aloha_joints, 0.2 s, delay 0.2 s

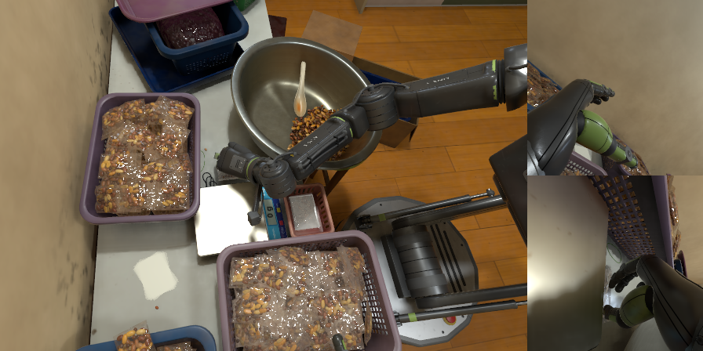R joints 45 20 -52 66 -5 -87 50, 592 -288 17, -14 -48 -86, 91 -41 8, 28, tips 14 25 124, 23 67 125, 6 68 125, -10 40 66, -21 39 60. L joints 16 47 -32 107 70 12 60, 537 165 276, 40 -91 13, -87 -42 -26, 96, tips 15 12 123, 21 -106 124, 4 -106 125, -13 -107 122, -28 -104 102. Torso joints 205. Camera 642 83 768, -15 -40 -90, -98 14 10
[0.288, 0.825, -0.550, 1.862, 1.220, 0.210, 1.054, 1.00, 0.015, 0.012, 0.123, 0.021, -0.106, 0.124, 0.004, -0.106, 0.125, -0.013, -0.107, 0.122, -0.028, -0.104, 0.102, 0.791, 0.341, -0.899, 1.156, -0.090, -1.527, 0.868, 0.29, 0.014, 0.025, 0.124, 0.023, 0.067, 0.125, 0.006, 0.068, 0.125, -0.010, 0.040, 0.066, -0.021, 0.039, 0.060, 0.205]

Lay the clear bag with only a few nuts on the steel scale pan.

[0.288, 0.825, -0.550, 1.862, 1.221, 0.209, 1.053, 1.00, 0.015, 0.012, 0.123, 0.021, -0.106, 0.124, 0.004, -0.106, 0.125, -0.013, -0.107, 0.122, -0.028, -0.104, 0.102, 0.789, 0.346, -0.899, 1.169, -0.085, -1.531, 0.861, 0.23, 0.015, 0.031, 0.124, 0.023, 0.063, 0.125, 0.006, 0.063, 0.125, -0.010, 0.040, 0.066, -0.021, 0.039, 0.059, 0.205]
